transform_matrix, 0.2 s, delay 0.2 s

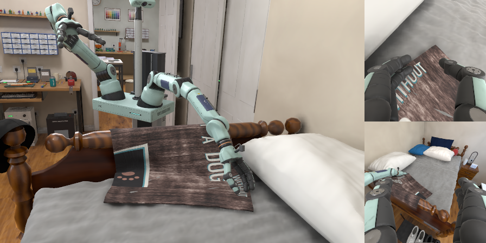R 710 241 1450, 30 87 -39, 94 -33 0, 152, tips 0 -92 177, 15 91 178, -15 91 178. L 615 986 927, 41 60 -69, 91 -33 25, 65, tips 0 45 177, 15 -43 179, -15 -43 178. Camera 1598 1186 1526, -85 -42 -32, -46 89 5
right matrix: 0.129 0.945 0.301 0.710 0.367 -0.327 0.871 0.241 0.921 -0.002 -0.389 1.450; gripper: 0.152; thumb: 0.000 -0.092 0.177; index: 0.015 0.091 0.178; middle: -0.015 0.091 0.178
left matrix: 0.073 0.911 0.407 0.615 0.726 -0.328 0.604 0.986 0.683 0.252 -0.685 0.927; gripper: 0.065; thumb: 0.000 0.045 0.177; index: 0.015 -0.043 0.179; middle: -0.015 -0.043 0.178

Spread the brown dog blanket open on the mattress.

right matrix: 0.129 0.945 0.301 0.710 0.367 -0.327 0.871 0.242 0.921 -0.002 -0.389 1.450; index: 0.015 0.090 0.178
left matrix: 0.073 0.909 0.410 0.615 0.726 -0.330 0.604 0.987 0.684 0.254 -0.684 0.933; gripper: 0.068; middle: -0.015 -0.049 0.179
